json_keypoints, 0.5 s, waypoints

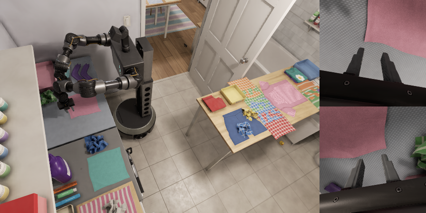R 583 -16 945, 0 0 -100, 100 1 0, 36. L 606 204 946, -1 0 -100, -100 -2 1, 36. Base. Camera 385 1174 2238, -30 -48 -83, -90 42 9
{"right": {"points": [583.6, -15.7, 1064.9, 555.5, -16.5, 945.0, 611.0, -15.7, 944.8]}, "left": {"points": [606.5, 204.0, 1066.0, 577.9, 203.4, 946.2, 633.8, 204.4, 945.9]}, "base": [0.0, 0.0, 0.000]}

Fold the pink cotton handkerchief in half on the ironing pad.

{"right": {"points": [603.2, -13.2, 987.2, 575.8, -12.4, 867.2, 631.3, -14.4, 867.3]}, "left": {"points": [608.3, 200.4, 987.0, 580.1, 201.4, 867.1, 636.0, 199.4, 867.0]}}
